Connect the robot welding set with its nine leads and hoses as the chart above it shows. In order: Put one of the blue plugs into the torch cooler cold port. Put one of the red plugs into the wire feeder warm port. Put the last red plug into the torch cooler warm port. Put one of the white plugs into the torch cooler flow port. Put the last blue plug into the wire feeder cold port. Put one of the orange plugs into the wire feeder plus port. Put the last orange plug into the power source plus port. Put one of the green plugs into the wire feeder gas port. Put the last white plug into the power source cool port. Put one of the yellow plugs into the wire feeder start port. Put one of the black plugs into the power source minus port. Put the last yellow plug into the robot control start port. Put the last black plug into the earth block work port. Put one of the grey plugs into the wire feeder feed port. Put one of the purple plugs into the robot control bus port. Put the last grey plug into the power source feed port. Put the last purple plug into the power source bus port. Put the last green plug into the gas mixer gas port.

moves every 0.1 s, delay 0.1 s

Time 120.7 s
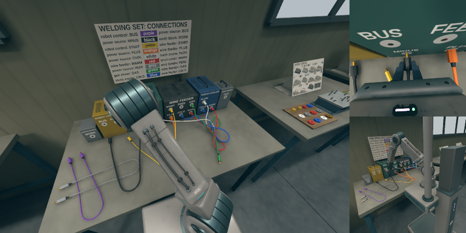C543 R438660394484587546594500534020e473546310

R496499513
R495499514
R495499514
hold
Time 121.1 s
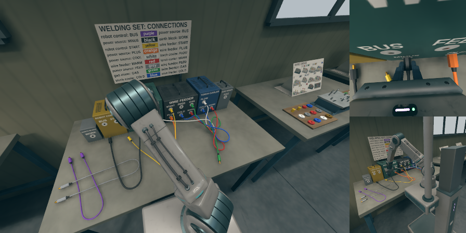C543 R436660397484588545594500533021e472548313

hold
R499499504
R500499499
R501499498
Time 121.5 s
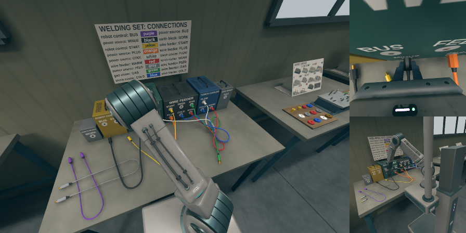C543 R436660397484588545594500533020e472548312

hold
hold
R501499498500500500514
hold
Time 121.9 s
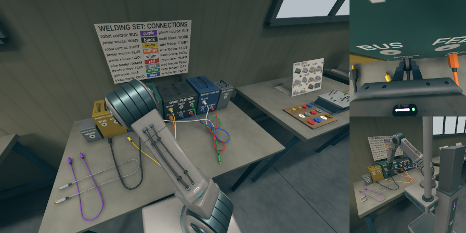C543 R437660396484587546594500534020e473547311

hold
R500500500
R500498499
R502490495
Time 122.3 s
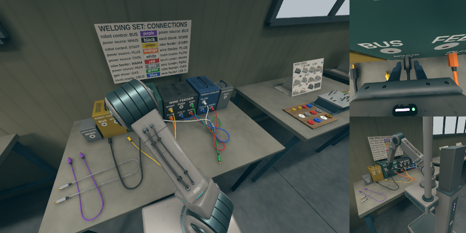C543 R437660396484587546594500534034e473547311

R502482490501499500494
R496478485501494501500
R488483481500489500500
R484494481500485500500
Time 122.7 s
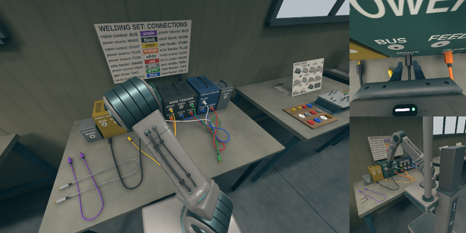C543 R436654392482587546593500537028e476543307

R481506480500484500500
R482511482501485501500
R483511483501486501500
R487509486500489500500
